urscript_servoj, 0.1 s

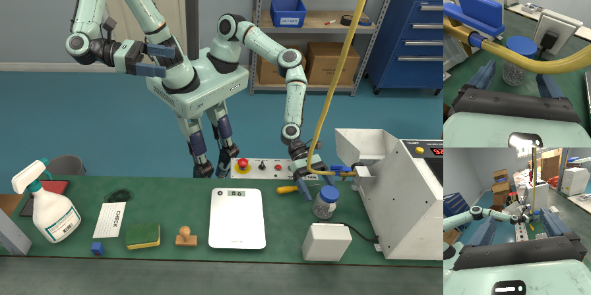R joints 21 -15 -40 121 62 90 53, 247 -347 436, 74 66 -12, 67 -75 -2, 94. L joints 5 90 43 61 5 -31 107, 674 -111 58, 87 -35 -35, -38 -93 0, 87. Torso joints 340. Camera 865 -725 796, -53 50 -69, 69 73 0
servoj([0.3648, -0.2683, -0.7042, 2.1115, 1.0777, 1.5638, 0.9281]) # right
rq_move(0) # right
servoj([0.0933, 1.5750, 0.7560, 1.0700, 0.0847, -0.5471, 1.8667]) # left
rq_move(19) # left
set_torso([0.340])

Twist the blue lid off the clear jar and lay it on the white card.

servoj([0.3648, -0.2679, -0.7046, 2.1111, 1.0778, 1.5646, 0.9279]) # right
servoj([0.0169, 1.6665, 0.7654, 0.8216, 0.0667, -0.4216, 1.8689]) # left
